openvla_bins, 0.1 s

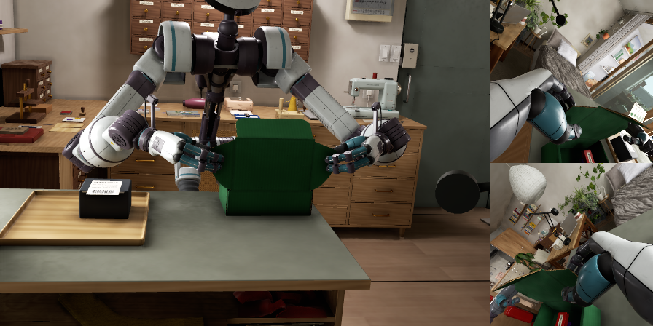R -77 -16 1436, 93 26 24, 16 31 -94, 36, tips 21 30 153, 29 86 154, 6 87 154. L 225 -12 1486, -97 23 -8, -16 -31 94, 36, tips 21 -30 153, 30 -86 154, 6 -86 154. Base. Camera 1361, 6 -97 -24

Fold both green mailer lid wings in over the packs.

128 128 128 128 128 128 57 128 128 128 128 128 128 128 128 128 128 128 128 128 128 128 60 128 128 128 128 128 128 128 129 128 128 128 128
